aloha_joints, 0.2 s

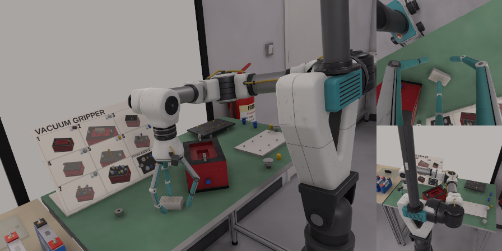R joints 87 -12 -83 89 -98 98 -116, 323 253 47, 2 1 -100, 81 59 2, 79, tips 0 -39 200, 34 19 200, -52 30 203. Torso joints 305. Base. Camera -274 650 517, 74 -59 -33, -66 -74 -13
[1.527, -0.204, -1.450, 1.561, -1.713, 1.703, -2.023, 0.45, 0.000, -0.039, 0.200, 0.034, 0.019, 0.200, -0.052, 0.030, 0.203, 0.305, 0.000, 0.000, 0.000]

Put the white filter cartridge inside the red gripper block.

[1.544, -0.113, -1.409, 1.704, -1.760, 1.651, -1.986, 0.39, 0.000, -0.039, 0.200, 0.034, 0.020, 0.200, -0.036, 0.021, 0.200, 0.306, 0.000, 0.000, 0.000]
